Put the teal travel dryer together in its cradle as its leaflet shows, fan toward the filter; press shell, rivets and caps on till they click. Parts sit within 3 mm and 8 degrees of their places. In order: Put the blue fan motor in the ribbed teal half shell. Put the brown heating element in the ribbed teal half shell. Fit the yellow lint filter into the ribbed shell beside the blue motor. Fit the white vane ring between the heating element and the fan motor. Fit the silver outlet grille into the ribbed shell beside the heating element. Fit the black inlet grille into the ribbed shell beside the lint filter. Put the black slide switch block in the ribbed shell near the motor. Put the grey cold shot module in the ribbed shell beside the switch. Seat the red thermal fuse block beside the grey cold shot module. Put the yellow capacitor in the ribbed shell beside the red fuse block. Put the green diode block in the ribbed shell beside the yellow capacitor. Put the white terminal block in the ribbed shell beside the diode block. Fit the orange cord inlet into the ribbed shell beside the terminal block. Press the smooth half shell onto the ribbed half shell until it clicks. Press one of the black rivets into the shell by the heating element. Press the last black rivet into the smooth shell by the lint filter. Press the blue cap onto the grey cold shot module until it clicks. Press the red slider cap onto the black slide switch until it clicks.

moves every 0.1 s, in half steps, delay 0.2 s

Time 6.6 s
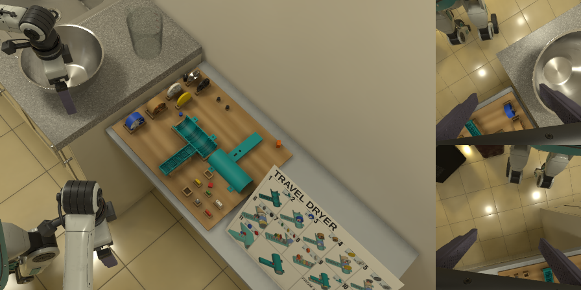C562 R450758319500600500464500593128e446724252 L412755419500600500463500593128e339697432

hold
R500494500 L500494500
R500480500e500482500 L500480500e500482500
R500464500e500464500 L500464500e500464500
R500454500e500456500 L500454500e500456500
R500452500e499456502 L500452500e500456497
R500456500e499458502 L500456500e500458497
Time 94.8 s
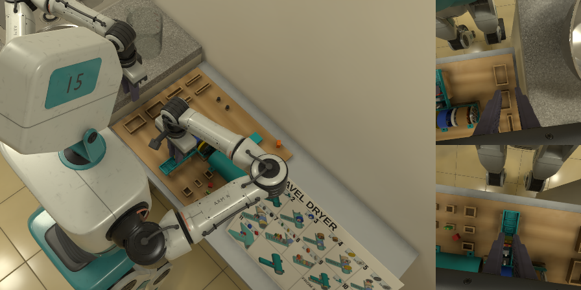C562 R488806395499600499432500573017e545726348 L452784438500600500431500573028e384714469

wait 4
R500502500
R499504498
R499506498
R499508498
R497508499
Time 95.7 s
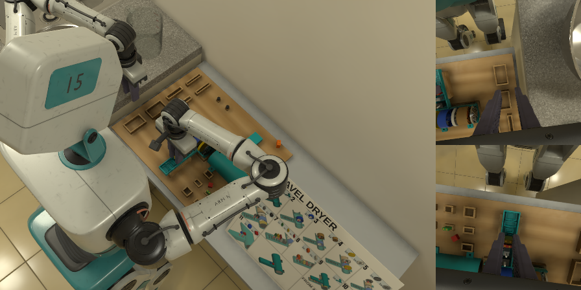C562 R488806395499600499432500573017e545727347 L452783438500600500431500573028e384714469

R500508500
R500506500
hold
hold
R500500500500500500517
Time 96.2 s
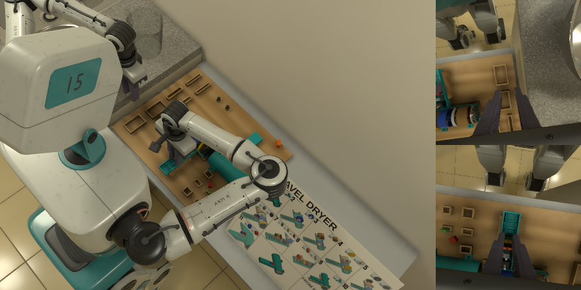C562 R488808395499600499432500573017e545728348 L452783438500600500431500573028e384714469

hold
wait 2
R500498500
R505480497
R515464486
R536466464
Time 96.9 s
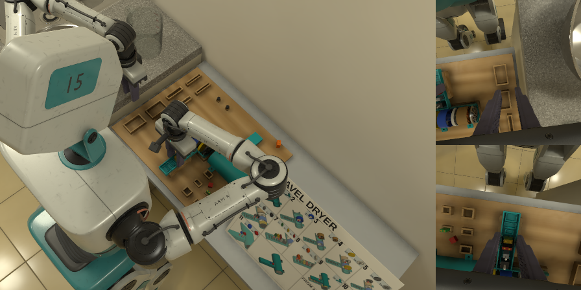C562 R488808395499600499432500573034e545728348 L452783438500600500431500573028e384714469

R557478444
R570490431500500500500
R575500426501500497500
R568506431
R560510440e512504408
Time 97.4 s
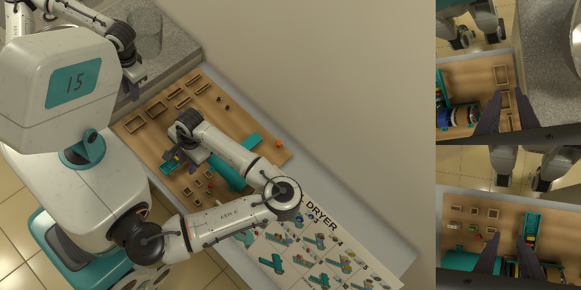C562 R500801384499600500432499573034e552725330 L452783438500600500431500573028e384714469

R542518458
R525524475
R511516491
R503506498
hold
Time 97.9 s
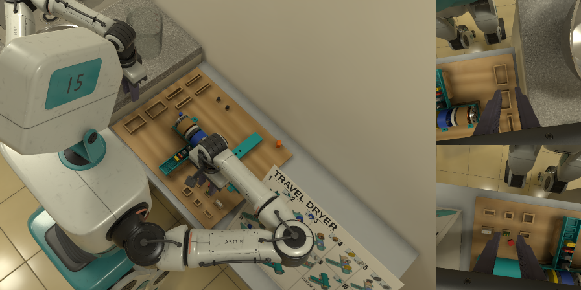C562 R513805370500600500432499573034e556727309 L452783438500600500431500573028e384714469

hold
R500512500
R497526499500498500500
R497530499
R499526498
